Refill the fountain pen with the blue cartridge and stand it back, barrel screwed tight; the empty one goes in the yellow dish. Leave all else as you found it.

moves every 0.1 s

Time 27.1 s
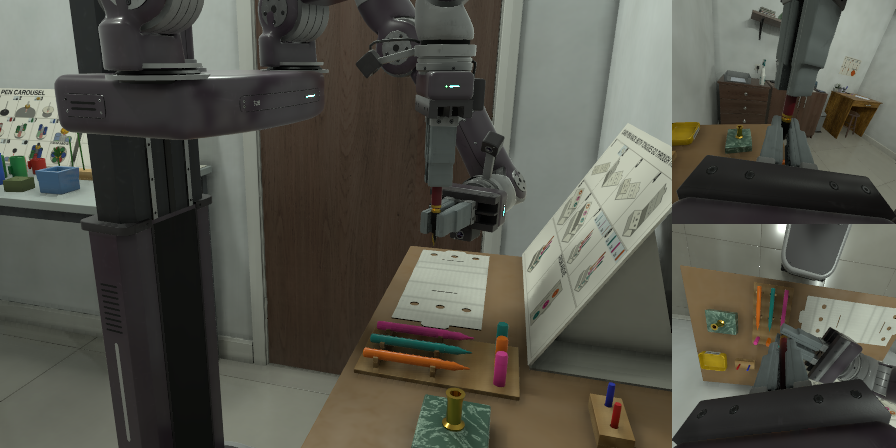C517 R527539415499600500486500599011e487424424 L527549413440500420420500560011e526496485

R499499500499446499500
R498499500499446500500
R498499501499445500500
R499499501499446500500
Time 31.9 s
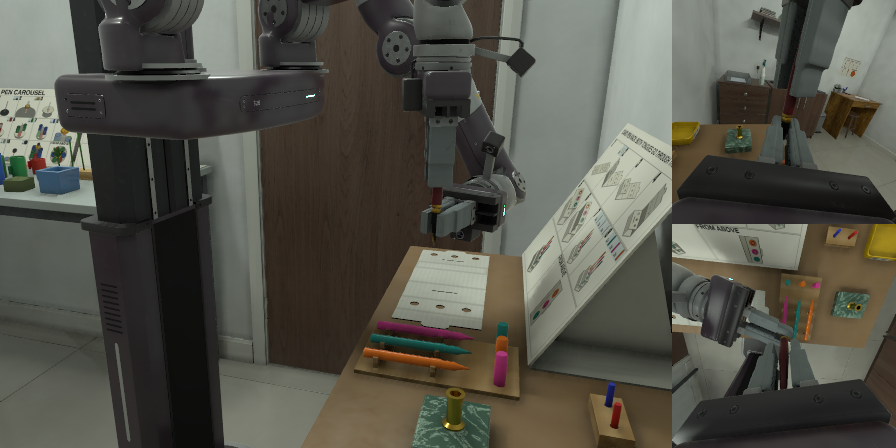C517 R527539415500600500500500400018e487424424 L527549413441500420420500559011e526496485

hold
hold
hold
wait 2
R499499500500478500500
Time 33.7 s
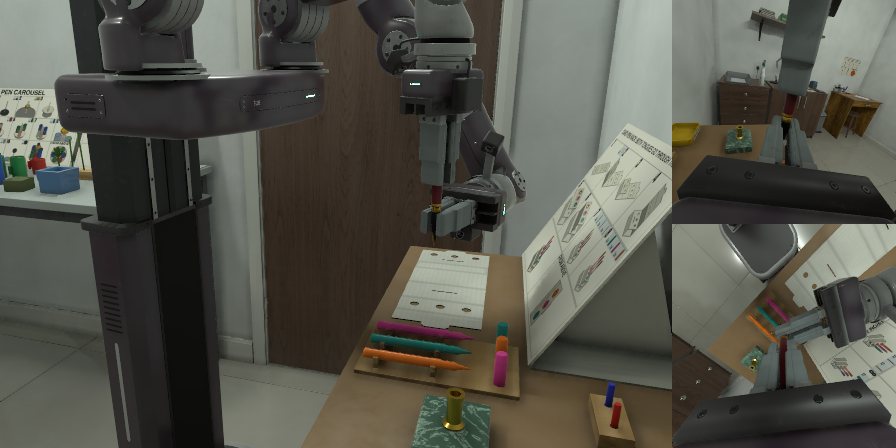C517 R527539415499600500568500573011e487424424 L527549413440500420420501560011e526496485

R499498500500450499500
R499498501500450499500
R499498501499450499500
R499498501499450499500
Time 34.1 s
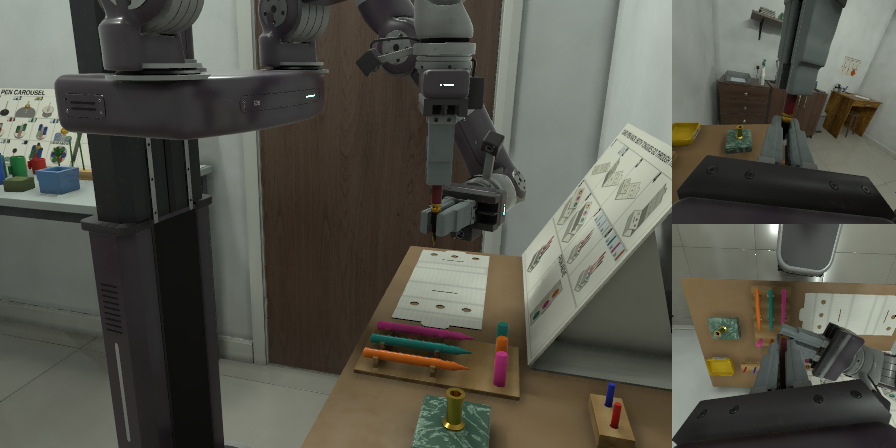C517 R527539415500600500497500600011e487424424 L527549413440501420420501560011e526496485

R499498501499449500500
R499498501499450500500
R499498500500450500500
R499498500500450500500
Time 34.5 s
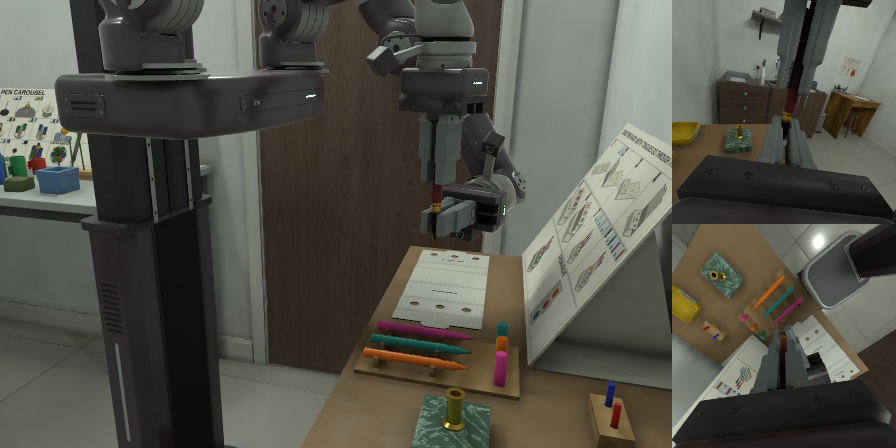C517 R527539415500600500427500569011e487424424 L527549413440500420420500560011e526496485

R499499501500453499500
R499499501499471499500
R499499500499491500500
hold
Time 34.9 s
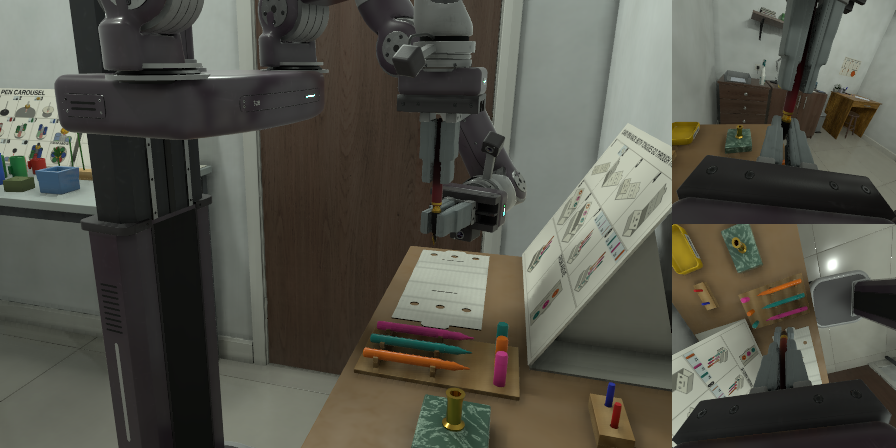C517 R527539415500600500408500539011e486424424 L527549413441500420420500559011e526496485

R499499501500500500500
hold
R499497500
R499487500
R498477501
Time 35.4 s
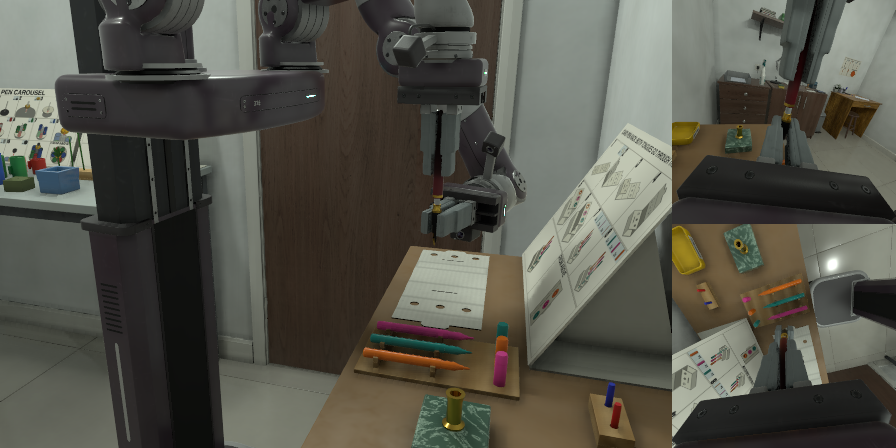C517 R527535414500600500408500539011e485422424 L527549413440500420420500560011e526496485

R497474500500501500500
R496477497500504501500
R494485490500509501500
R491493484500513500500
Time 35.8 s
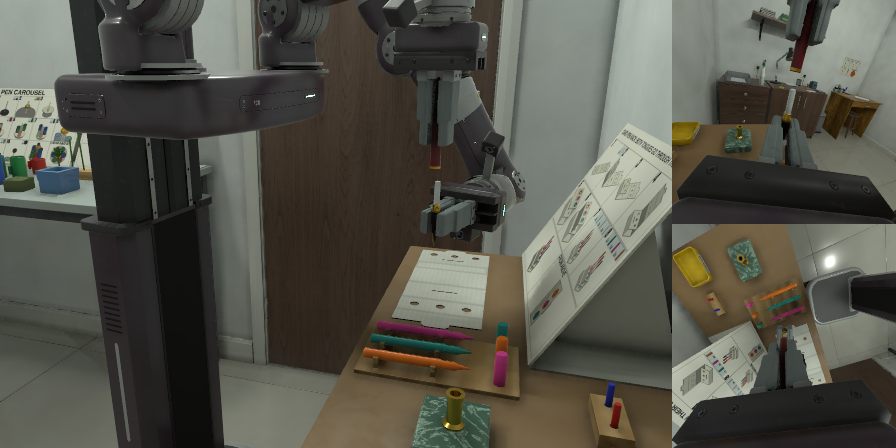C517 R526527411500600500412500548011e479417424 L527549413440500420420500560011e526496485

R489499481500516500500
R488502480500517500500
R489506480500518500500
R489511481500518500500
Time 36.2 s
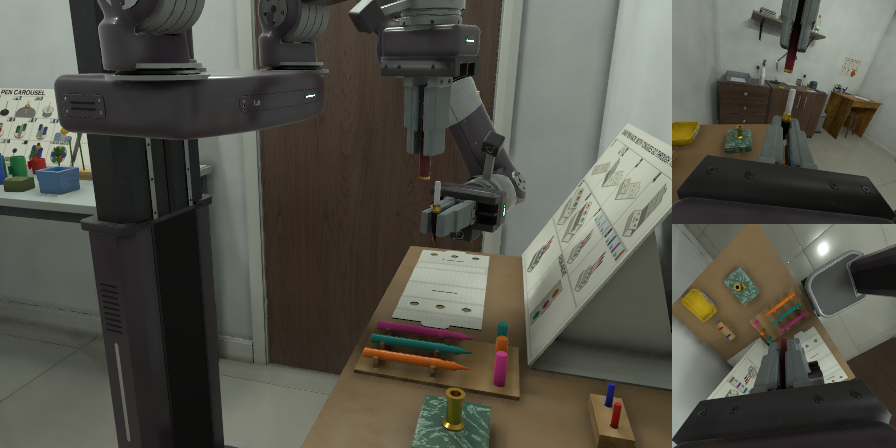C517 R521529402500600501428500570011e477417420 L527549413441500420420500559011e526496485

R490515482499518500500
R491518483499518500500
R491519484499517500500
R491519484499518500500
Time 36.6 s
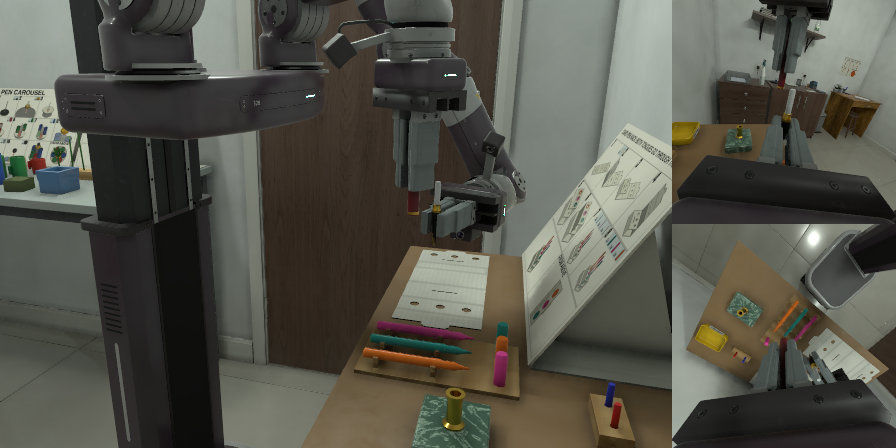C517 R517537394500600500450500587011e480421414 L527549413441500420420500559011e526496485

R490520484500518500500
R490520483500518500500
R491519483499518500500
R491519483499518500500
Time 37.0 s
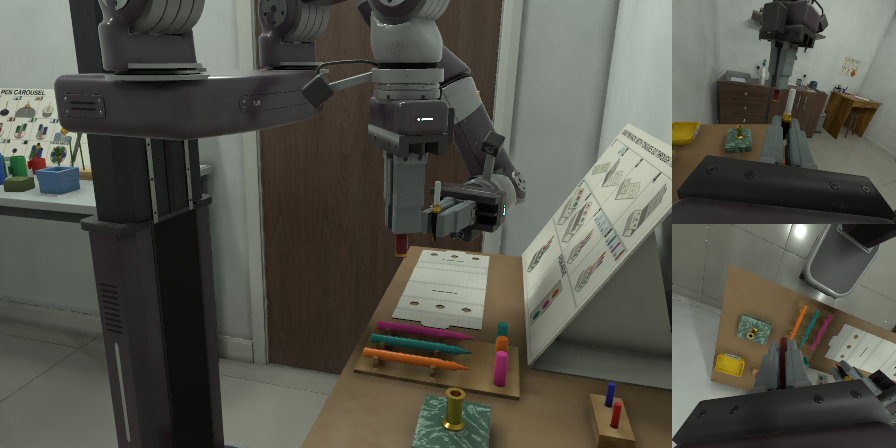C517 R513547387500600500477499597011e482427407 L527549413441500420420500559011e526496485

R490519484499517500500
R490519484499517500500
R491519483500518500500
R491519483500518500500
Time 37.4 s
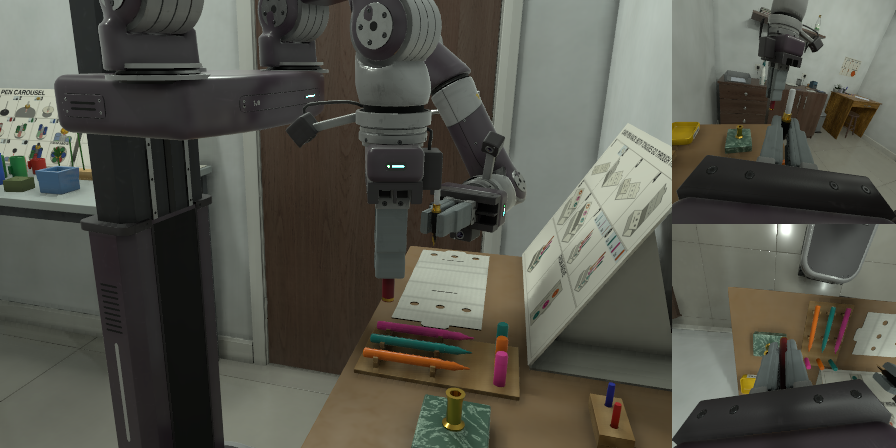C517 R508556379499600501505499600011e484434400 L527549413441500420420500559011e526496485

R490519484499518500500
R490519484499518499500
R491519484499518499500
R491519483499517500500
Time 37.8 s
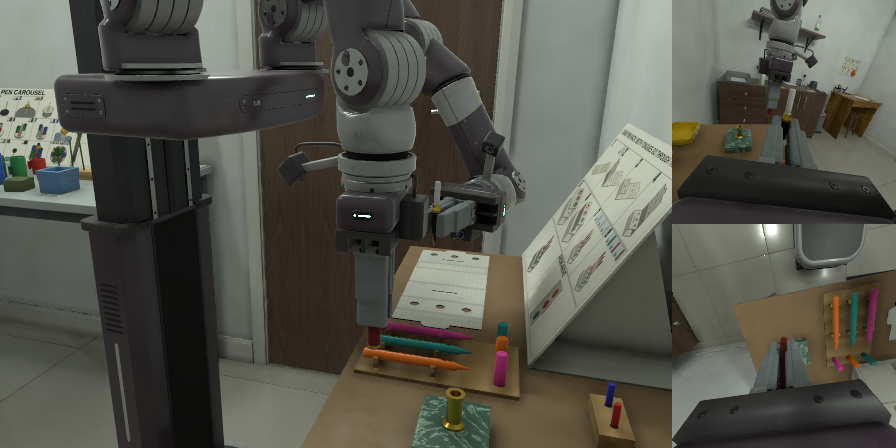C517 R504565372500600500532500595011e484441392 L527549413441500420420500559011e526496485

R490520483499517500500
R491519484500518500500
R492520487500518500500
R494521490499518500500
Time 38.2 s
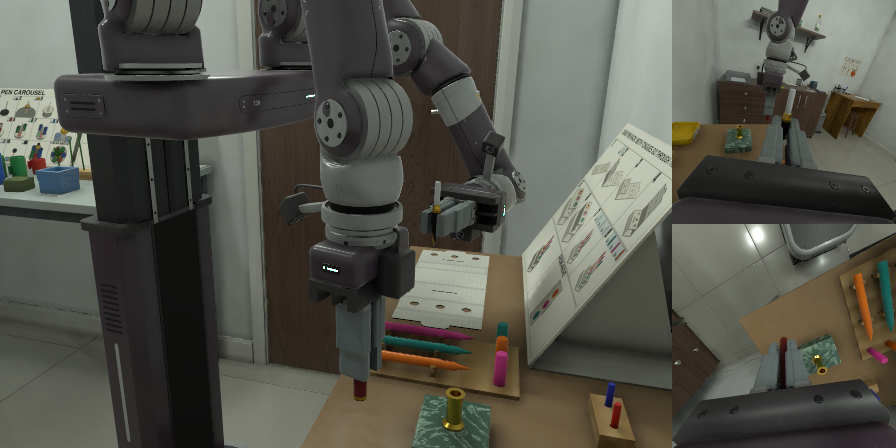C517 R501575365500600501557500582011e484450385 L527549413441500420420500559011e526496485

R496523494499518500500
R498523498499516500500
R499521500500513500500
R500517501500509499500
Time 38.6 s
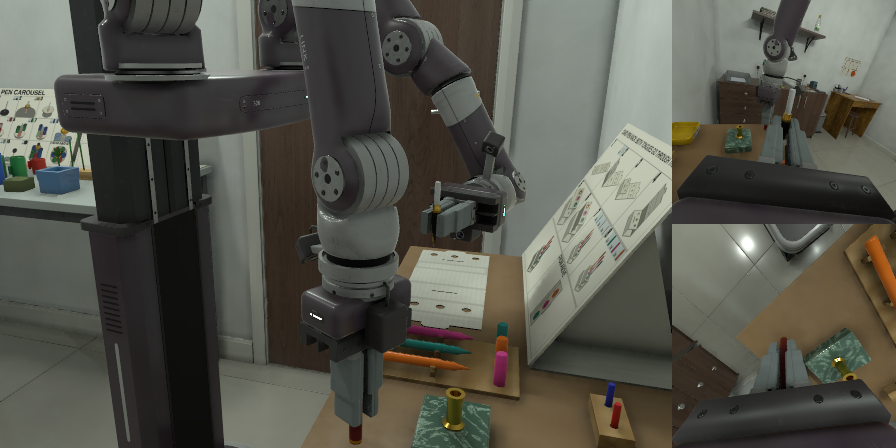C517 R500585363499600501574500567011e485459382 L527549413441500420420500559011e526496485

R500512501499505499500
R500507501
R499503502
R499501501500500500520
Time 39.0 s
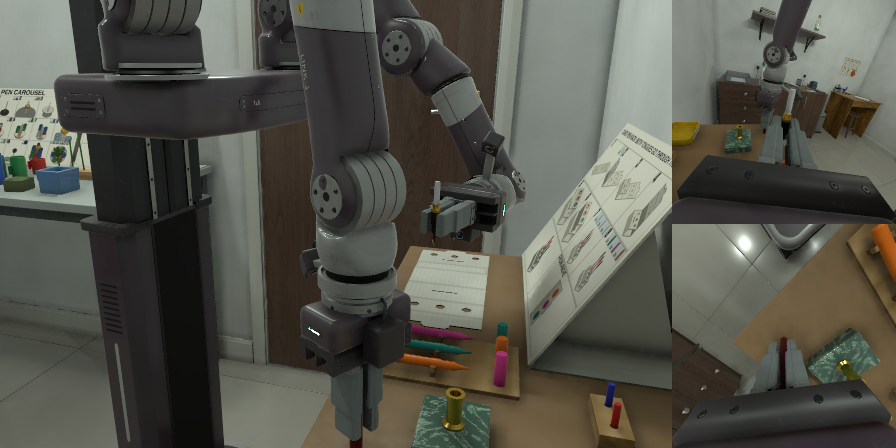C517 R500588363500600499576500565011e486463381 L527549413440500420420500560011e526496485

hold
hold
hold
hold
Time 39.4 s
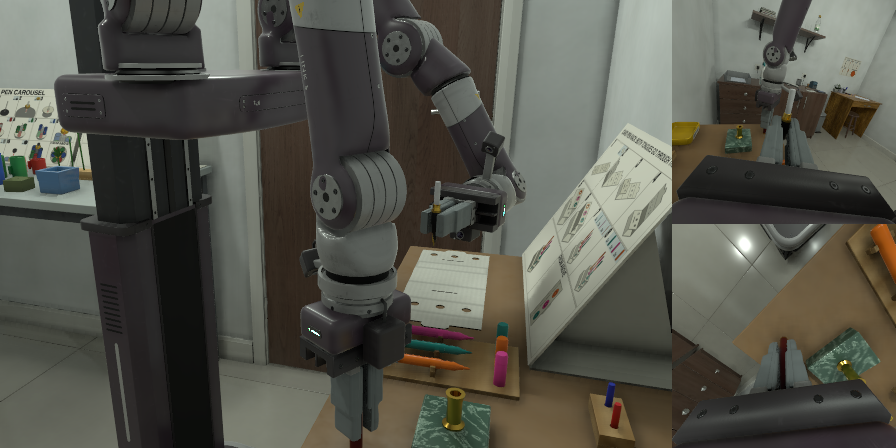C517 R500588363500600500576500565026e485463381 L527549413440500420420500560011e526496485

hold
R500499501
hold
hold
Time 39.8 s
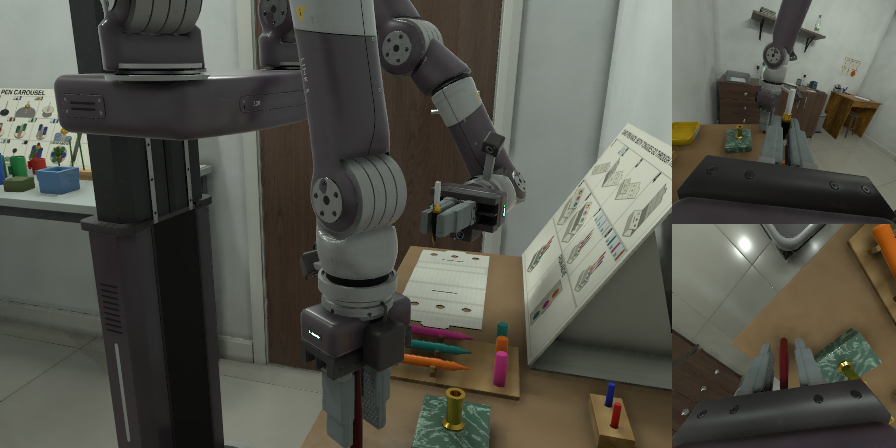C517 R500588363500600500576500565031e486463381 L527549413440500420420500560011e526496485

hold
hold
hold
hold
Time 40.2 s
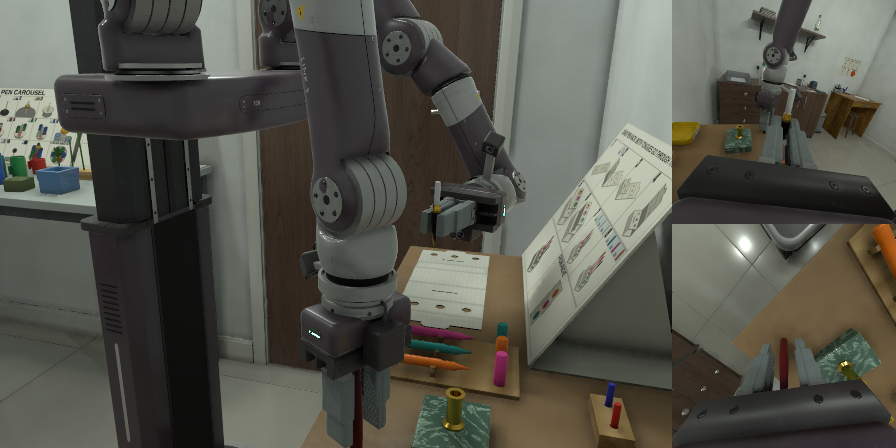C517 R500588363500600500576500565031e486463381 L527549413440500420420500560011e526496485

R499495501
R499477502
R499457502
R499448503
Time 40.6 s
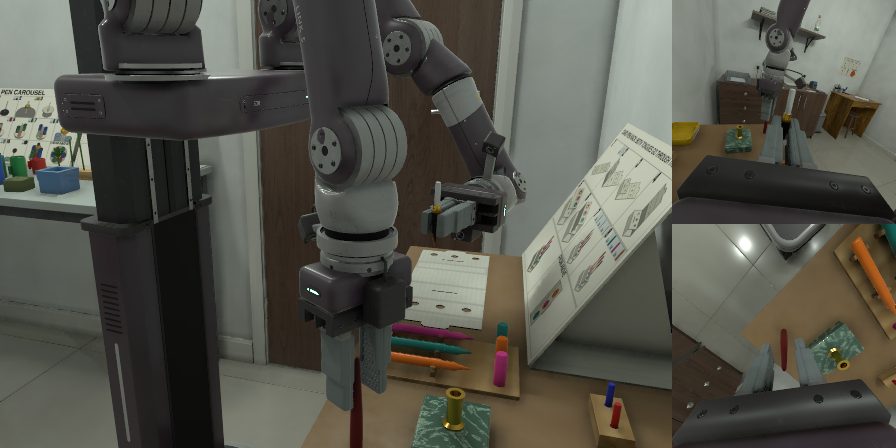C517 R500576363500600499576500565031e484454383 L527549413440500420420500560011e526496485

R500449505500499500500
R505455513499496498500
R511461522497492497500
R516467531495489495500
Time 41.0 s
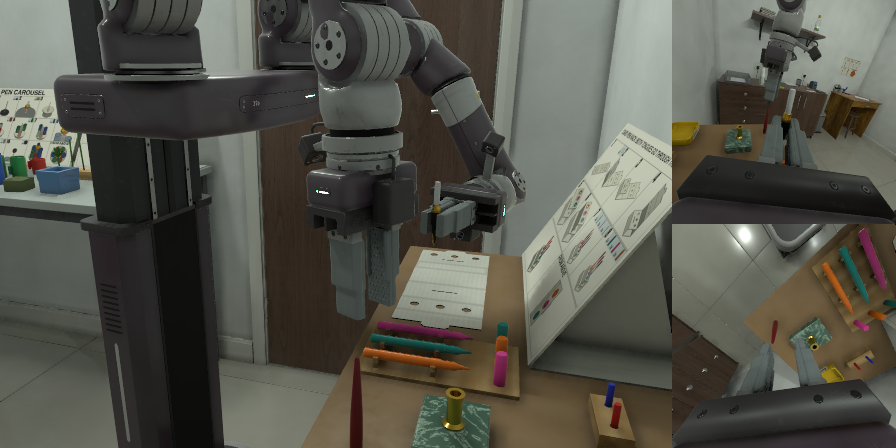C517 R504557370504600495570500571031e480437392 L527549413440500420420500560011e526496485

R519471538494487494500
R520473542494485493500
R521473542495485492500
R521473542496485492500
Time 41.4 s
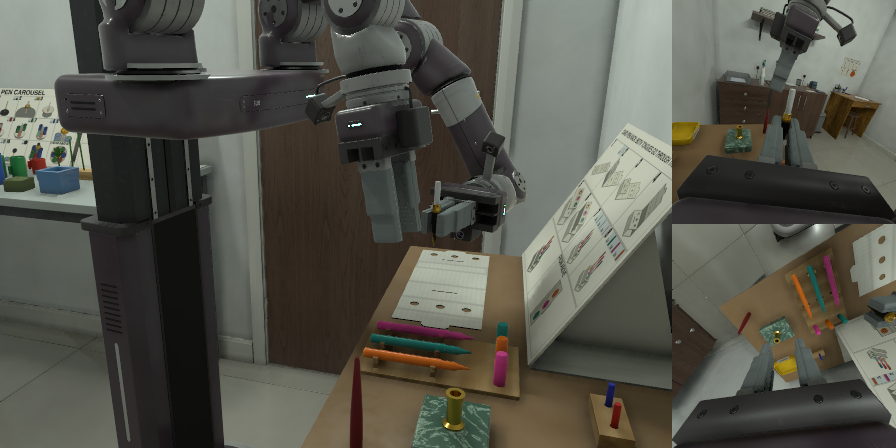C517 R513545387517598489553501585031e478425408 L527549413440500420420500560011e526496485

R522473542496485491500
R522476543496486491500e487487531
R522480544497485491500
R522486543497486492500
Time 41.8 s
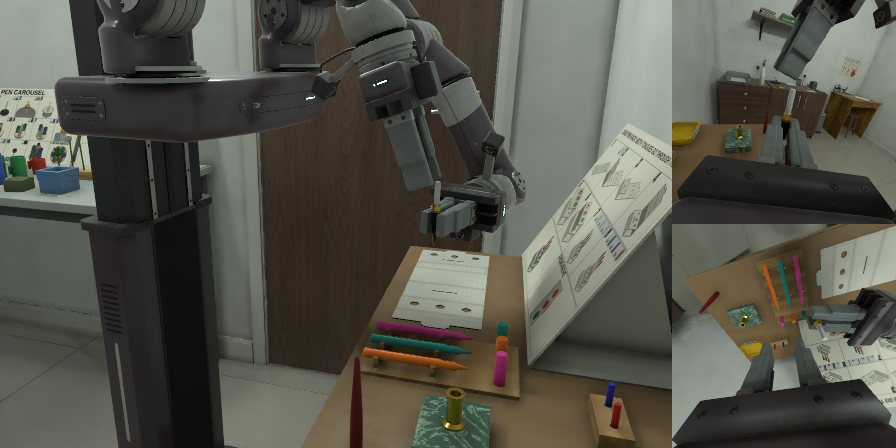C517 R522535403533594488533501594031e473419421 L527549413441500420420500559011e526497485

R520494541498487493497
R515503532499491495500
R509511520500495496494
R504516510
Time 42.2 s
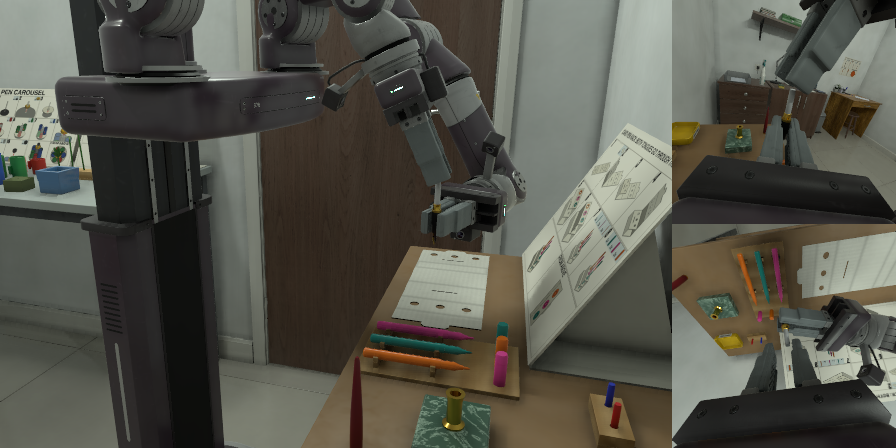C517 R528539414540591491522500598024e475421426 L527549413441500420420500559011e526497485

R500517504
R499511502
hold
hold
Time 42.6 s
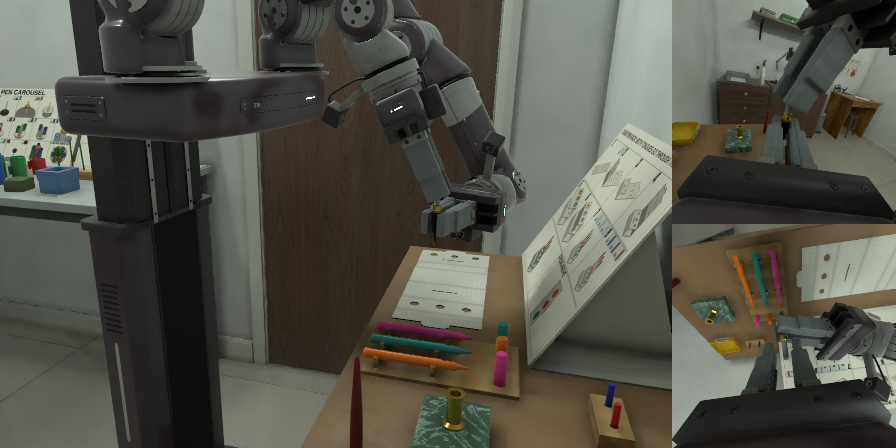C517 R528543414541591491522500598024e479424426 L527549413440500420420500560011e526496485

hold
R500499501500500500496
R501499502
hold
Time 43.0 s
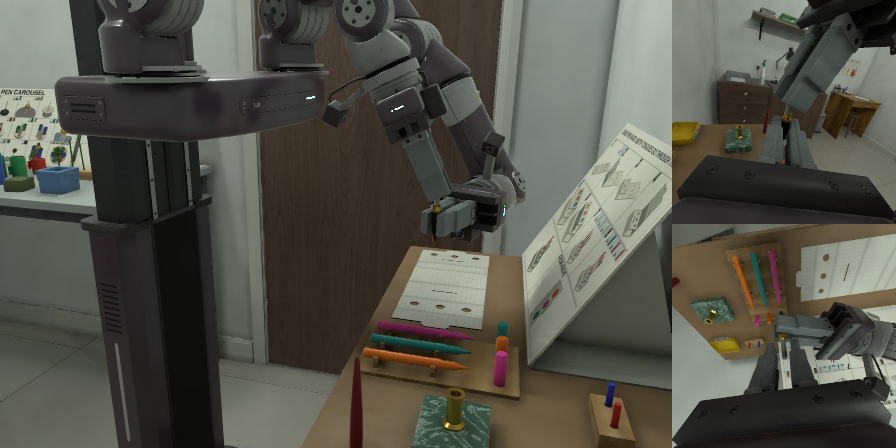C517 R528543415540591491522500598020e479424426 L527549413441500420420500559011e526496485

R500499501
hold
R499499501500499500480
hold
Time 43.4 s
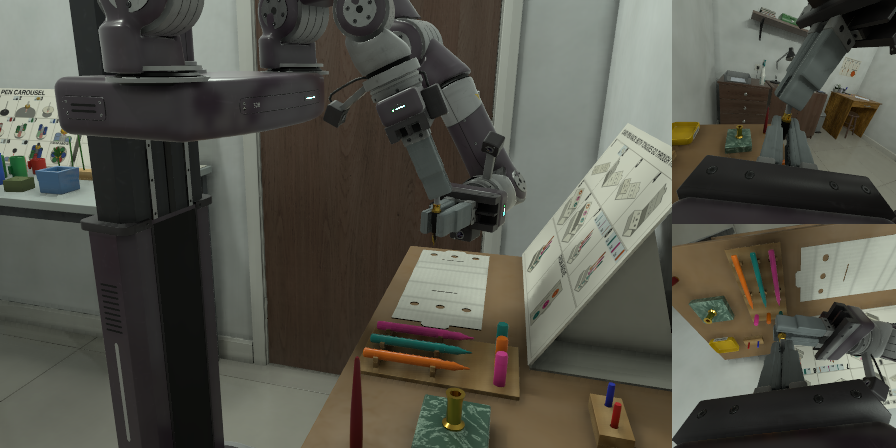C517 R528542415540591492521500598005e479424426 L527549413440500420420500560011e526496485

hold
hold
R499496500
R499491501
R499487501
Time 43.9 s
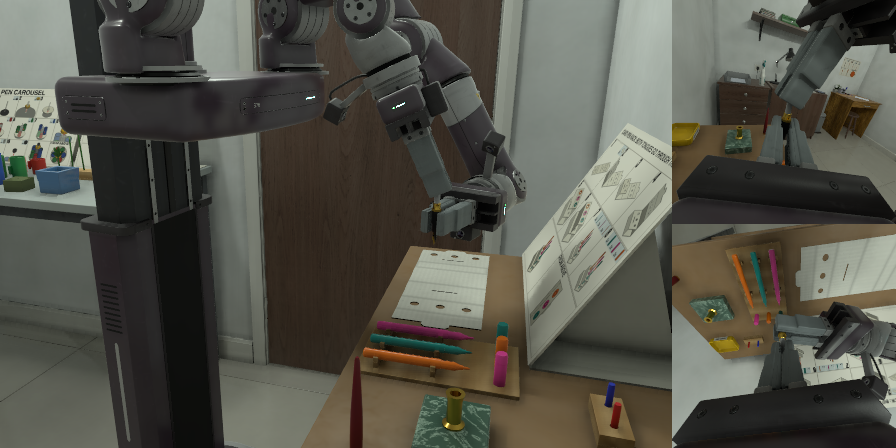C517 R529541415540591492521500598005e478423426 L527549413440500420420500560011e526496485

R499485500
R502488492499501500500
R507493479498502501500
R513500467496501501500
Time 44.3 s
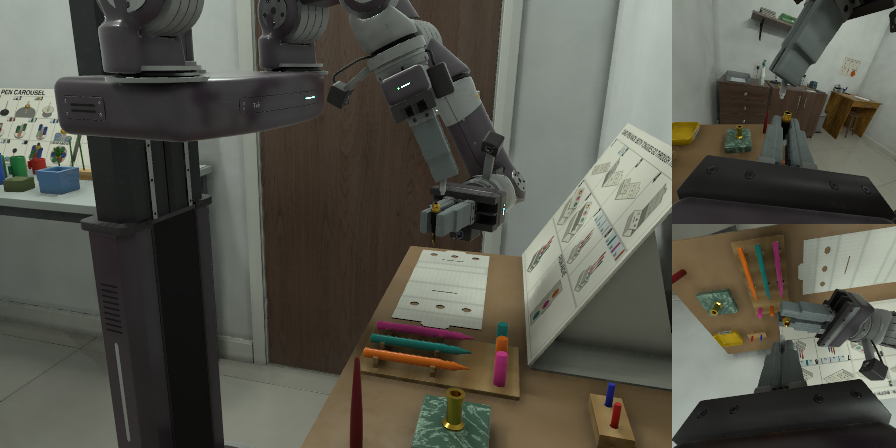C517 R530536410540591490522501598005e476421425 L527549413441500420420500559011e526496485

R516508458495500501500
R516516454494499501500
R515522454494497501500
R514524455494497501500
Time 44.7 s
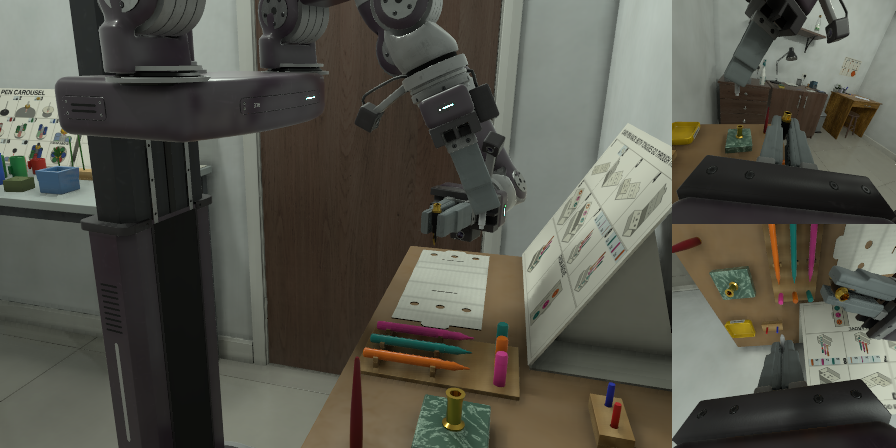C517 R538543392538591484520509598005e484429415 L527549413441500420420500559011e526496485

R514524456494497501500
R515525456494496501500
R515526455494496501500
R515525455495497502500
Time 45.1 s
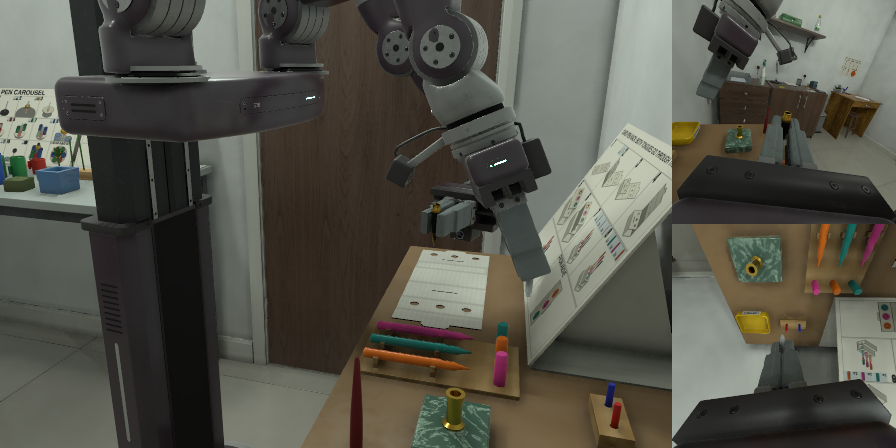C517 R545555373537591479514517598005e493442404 L527549413441500420420500559011e526496485

R514524456495497502500
R514524456495496501500
R515525456495496501500
R513527463496497501500
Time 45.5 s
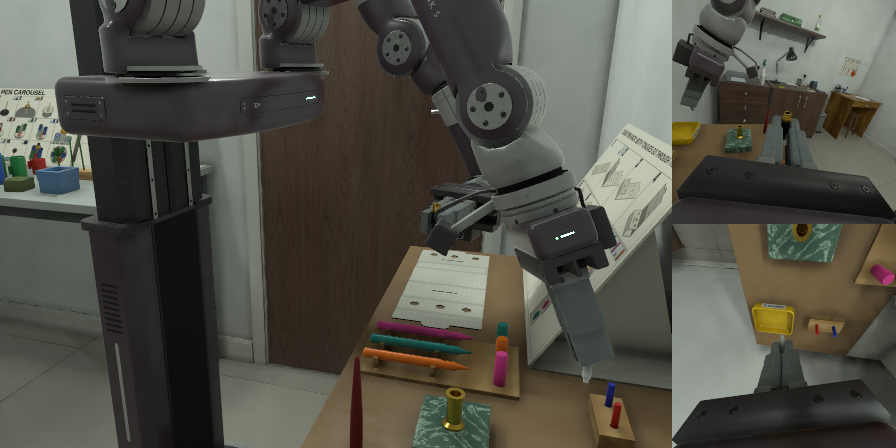C517 R552567354534591476507523597005e498458393 L527549413441500420420500559011e526496485

R508531476497498500500
R503526487498499500500
R501512496
hold
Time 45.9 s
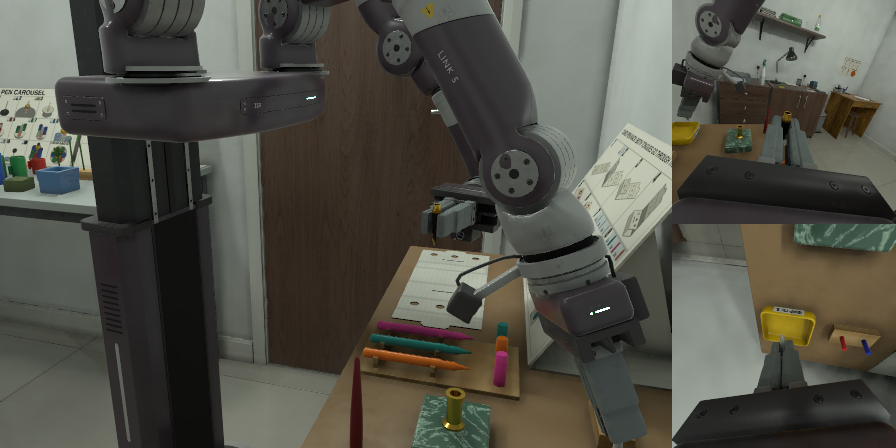C517 R555578347534591474505525597005e499470389 L527549413441500420420500559011e526496485

hold
hold
R506508494
R512516488
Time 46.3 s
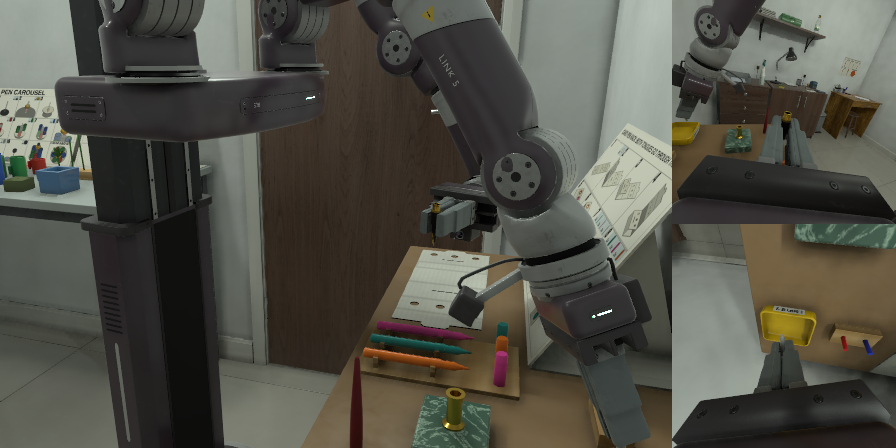C517 R556579345534590474505526596005e500473389 L527549413441500420420500559011e526496485

R509518491
R504515496
R500513499
R499510501
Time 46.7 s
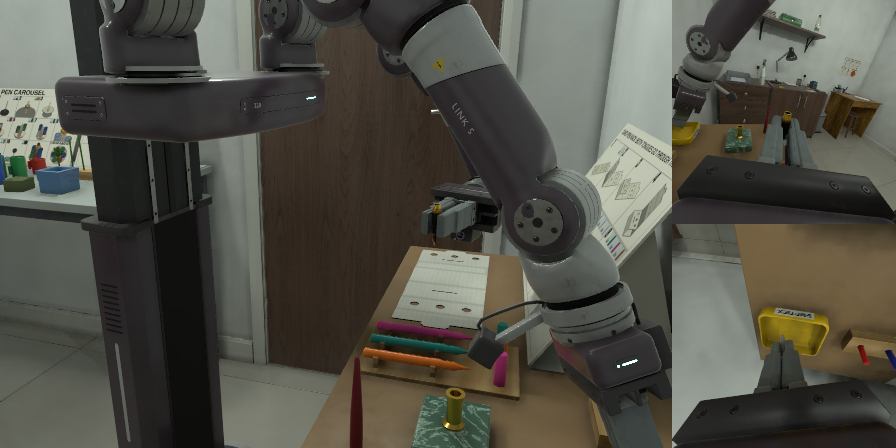C517 R559587342534590474505526597005e501483388 L527549413441500420420500559011e526496485

R499506502
R499503501500500500518
hold
hold
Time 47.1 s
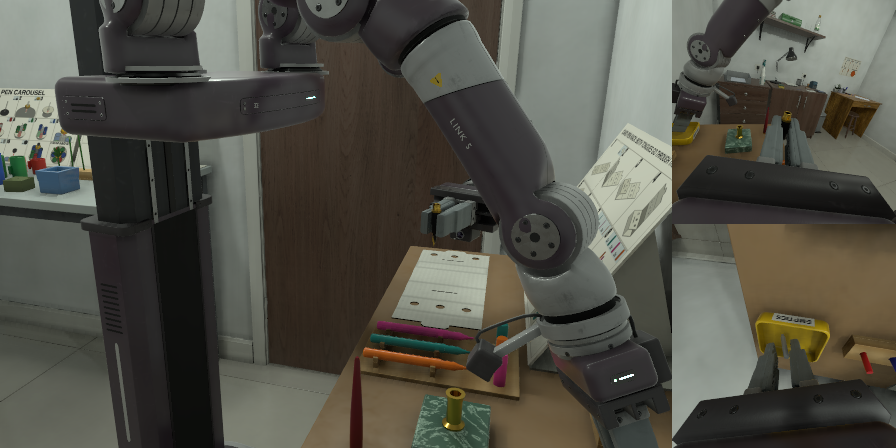C517 R559589342534590474505526597023e501485388 L527549413440500420420500560011e526496485

hold
hold
hold
R501479505501501499500
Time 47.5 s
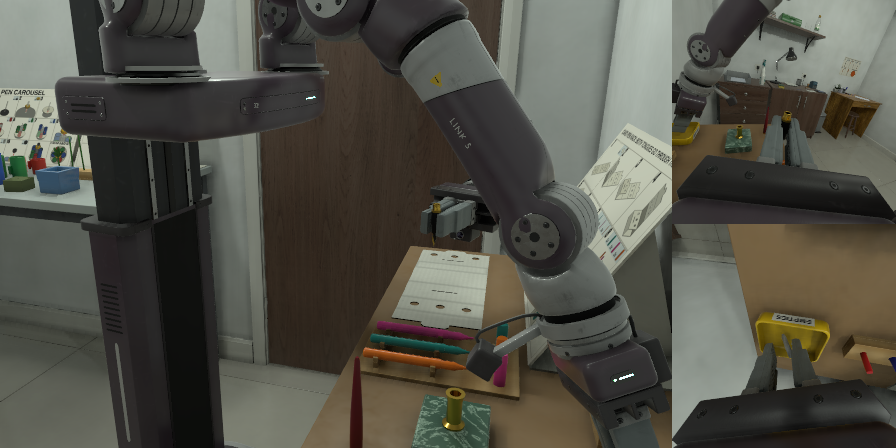C517 R558588343534591474506525597023e501485388 L527549413440500420420500560011e526496485

R502462512502503498500
R506471528505508497500
R512488543508512496503
R514499549510513495500
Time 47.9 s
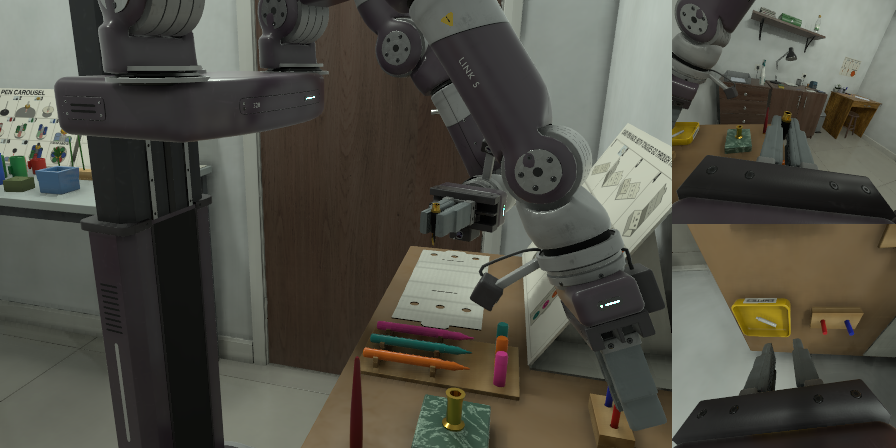C517 R563578356536590477520516597026e503472393 L527549413440500420420500560011e526496485

R515501550511514495500
R514502551511514496500
R513503547510512496500
R508501529506508497500
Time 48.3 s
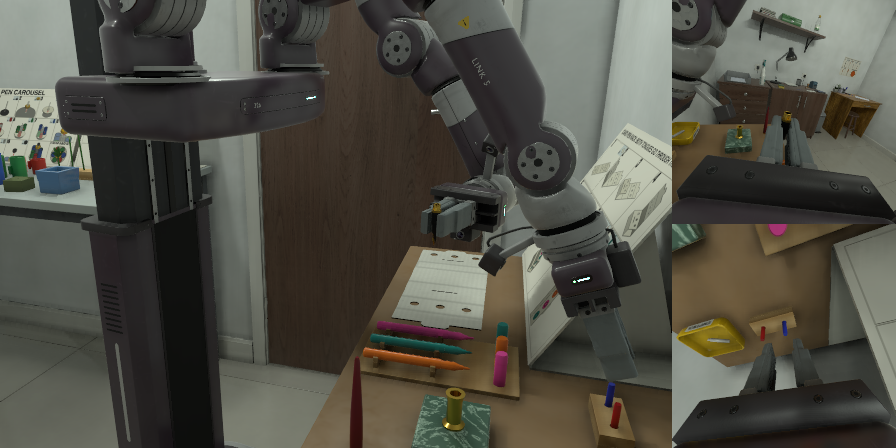C517 R569580376538591483539501592026e507471403 L527549413440500420420500560011e526496485

R502500511
hold
hold
R498509498
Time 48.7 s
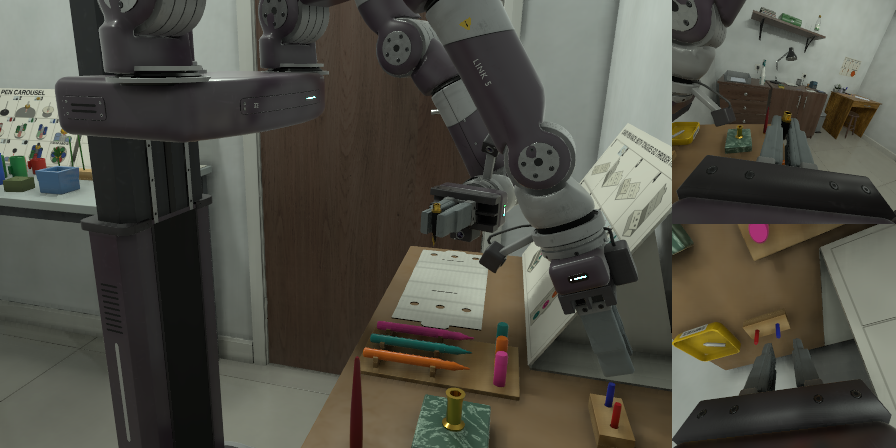C517 R569580376538591483540500591026e508471404 L527549413440500420420500560011e526496485

R497518496500501500495
R498520497
R499516499
R499509501
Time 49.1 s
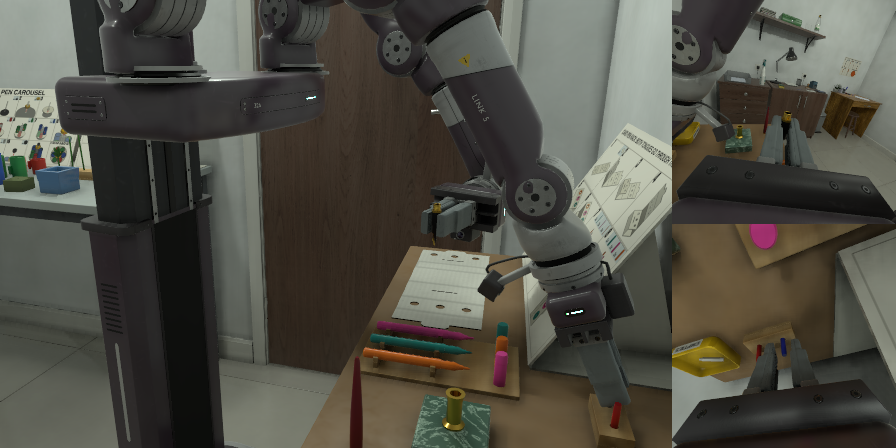C517 R568589375538591483541500591021e509478403 L527549413441500420420500559011e526496485

hold
hold
hold
R499499500
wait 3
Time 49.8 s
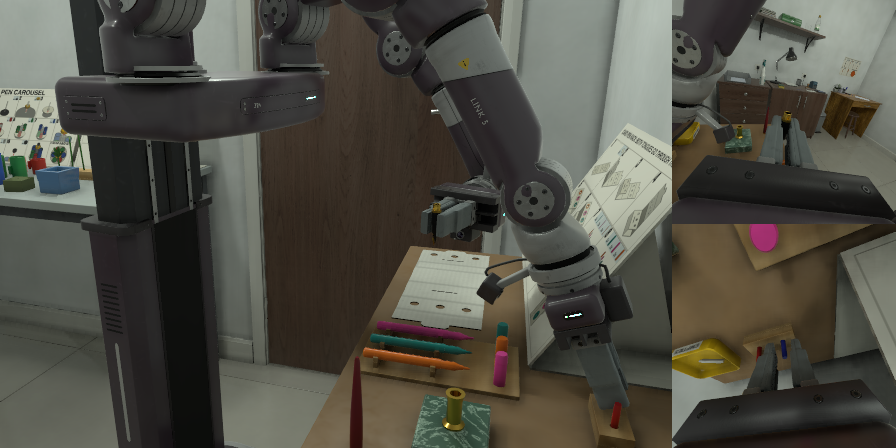C517 R568589375538591483541500591021e508479403 L527549413440500420420500560011e526496485

R499499501500500500478
hold
hold
hold
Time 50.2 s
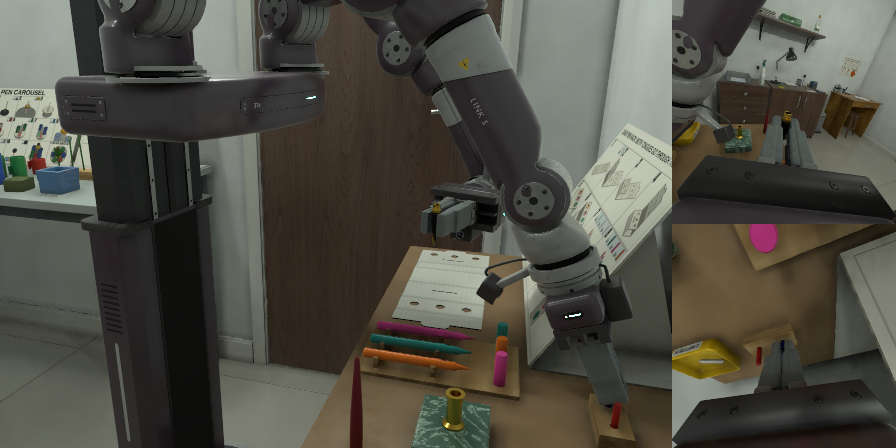C517 R568589375538591483541500591005e509479403 L527549413440500420420500560011e526496485

R499490501
R499476501
R499468501
R499465501
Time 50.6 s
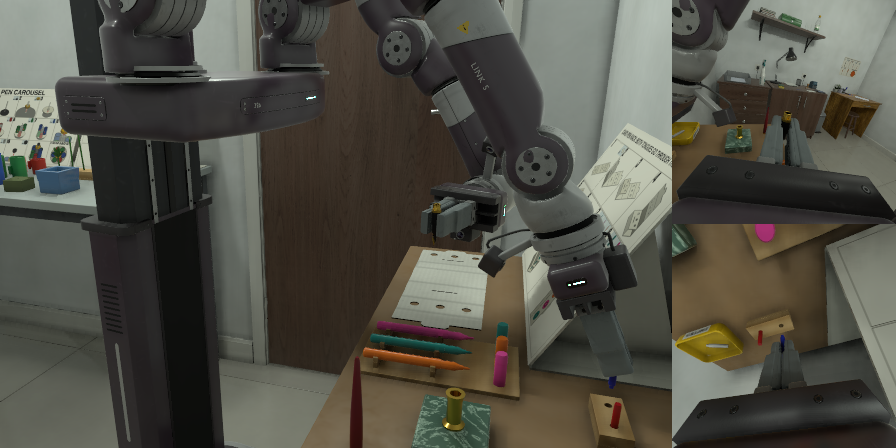C517 R568579375538591483541500591005e508471403 L527549413440500420420500560011e526496485

R498465501
R497466502
R492466507500499501500
R485467515500498500500
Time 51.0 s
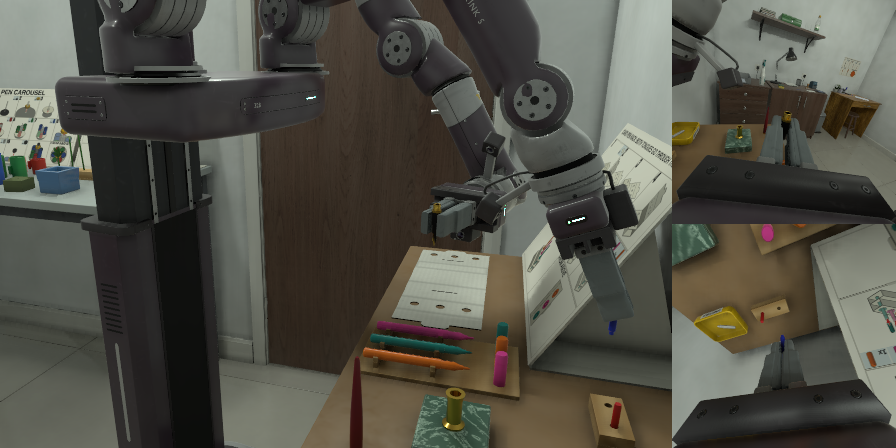C517 R566564377538591483540500591005e505457405 L527549413440500420420500560011e526496485

R478469522500497500500
R471470528500496501500
R468471531500496501500
R467472532500496501500
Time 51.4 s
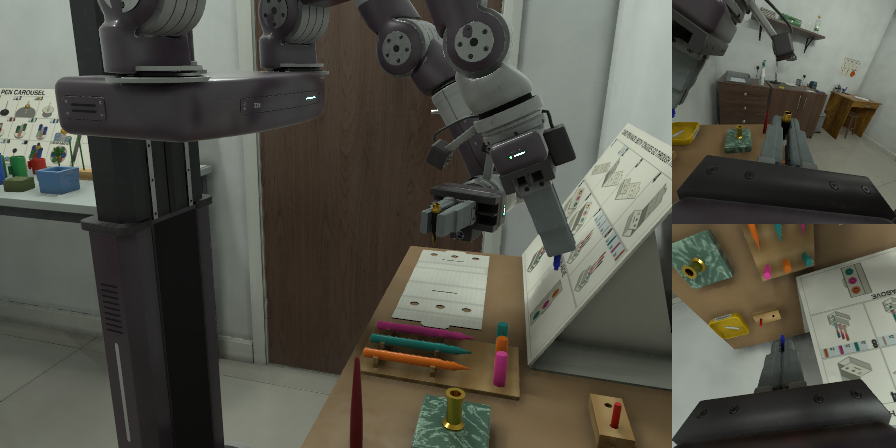C517 R554550389540590485535500594005e497440412 L527549413440500420420500560011e526496485

R467472532501496501500
R467472533501496501500
R467475533501495501500
R469479532501495501500e479474516
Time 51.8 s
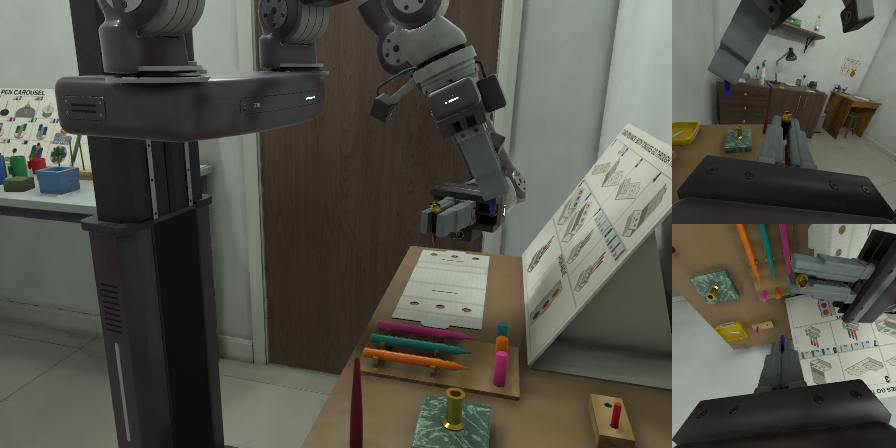C517 R540539403541591488529500596005e484426420 L527549413440500420420500560011e526497485

R470487531501495501500
R472496530500494501500
R477503524500495501500
R486506515
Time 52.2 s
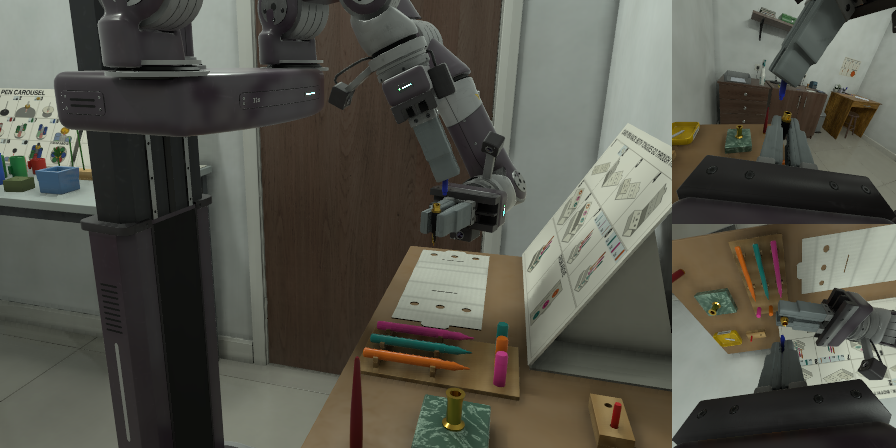C517 R529537413541591490522500598005e478420425 L527549413440500420420500560011e526497485

R493506508
hold
R499500501
hold
hold
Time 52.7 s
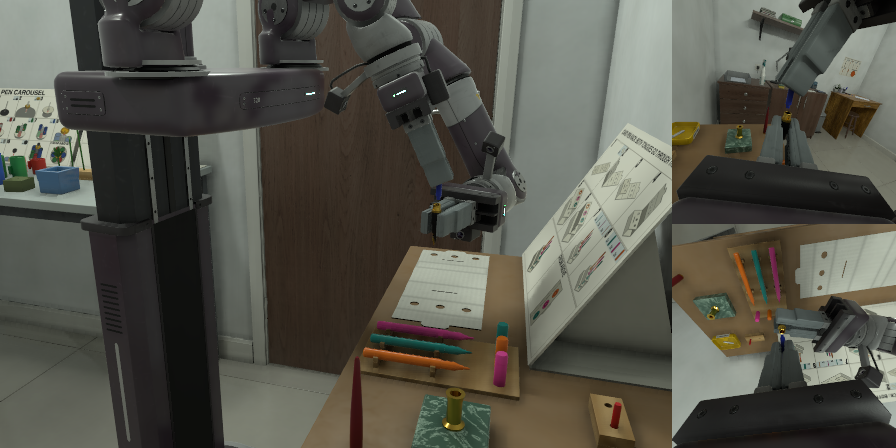C517 R529538414540591491522500598005e479421426 L527549413441500420420500559011e526496485

R498502501
R498504502
R499505501
R499506501
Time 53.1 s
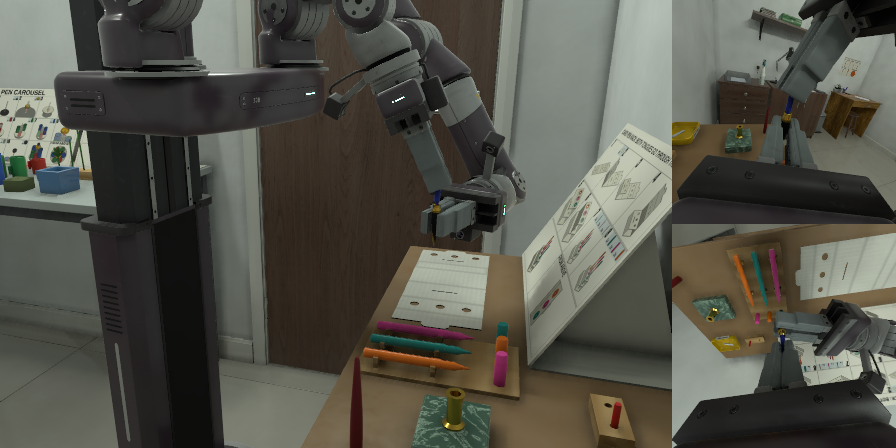C517 R528541415540591491522500598005e480422426 L527549413441500420420500559011e526496485

R499505501
R499506500
R499507500
R499507500
